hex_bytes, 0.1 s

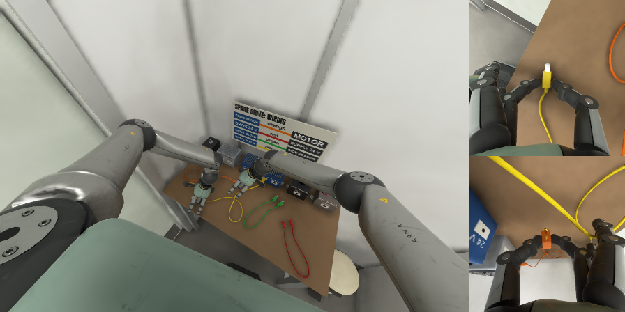R 22 741 443, -43 88 18, -39 0 -92, 8, tips 0 -14 144, 23 79 145, 0 11 146, -23 78 145. L -195 784 376, -38 92 1, 9 3 100, 14, tips 0 16 144, 23 -80 145, 0 -15 146, -23 -79 145. Base. Camera 813, 0 76 65, 100 0 0

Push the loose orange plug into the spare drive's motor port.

7B881F7A881A7F07B7FFF80080080080080080080080080080080080080881176782D7BF7D9CD58007D87FE8007F17FF8008207FC800800800800800800
